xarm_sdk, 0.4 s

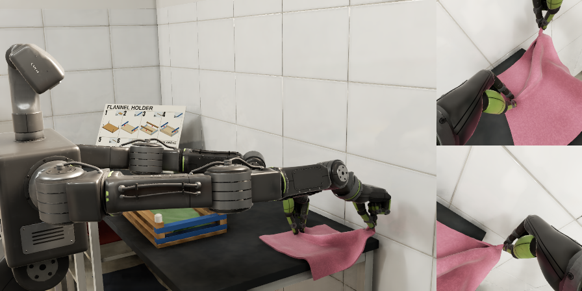R 772 -321 80, 30 0 -95, 95 0 30, 0, tips 14 41 125, 17 49 125, 6 45 63, -10 43 56, -22 42 51. L 684 -135 21, -2 -23 -97, -98 20 -3, 0, tips 15 -37 126, 16 -54 126, 7 -44 63, -10 -41 57, -22 -41 51. Base. Camera -138 -1168 549, 47 85 -21, 87 -49 -3
right.set_servo_cartesian([772.3, -320.9, 80.3, 162.3, -0.1, 89.9])
right.set_gripper_position(0)
right.move_thumb(14.3, 41.0, 124.9)
right.move_index(16.9, 49.3, 125.0)
right.move_middle(6.4, 45.2, 62.6)
right.move_ring(-10.1, 43.2, 55.9)
right.move_little(-22.1, 41.9, 50.7)
left.set_servo_cartesian([683.6, -135.1, 21.0, -178.1, -13.0, -102.3])
left.set_gripper_position(0)
left.move_thumb(14.8, -36.5, 125.9)
left.move_index(16.2, -53.6, 126.2)
left.move_middle(6.7, -44.3, 63.4)
left.move_ring(-9.6, -41.4, 56.6)
left.move_little(-21.8, -41.5, 51.1)
base.move(0.0, 0.0, 0.0)

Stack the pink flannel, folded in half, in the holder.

right.set_servo_cartesian([768.5, -310.7, 69.1, 162.3, -0.1, 89.9])
right.set_gripper_position(4)
right.move_thumb(19.9, 77.5, 105.7)
right.move_index(24.9, 15.1, 104.2)
right.move_middle(6.4, 44.4, 63.2)
right.move_ring(-10.3, 43.4, 55.8)
right.move_little(-21.4, 41.1, 51.4)
left.set_servo_cartesian([675.7, -119.6, 21.5, -178.0, -11.7, -101.4])
left.move_thumb(15.9, -53.9, 120.1)
left.move_index(18.3, -38.5, 120.9)
left.move_middle(6.7, -45.1, 62.6)
left.move_ring(-9.8, -43.6, 55.4)
left.move_little(-21.3, -40.9, 51.2)
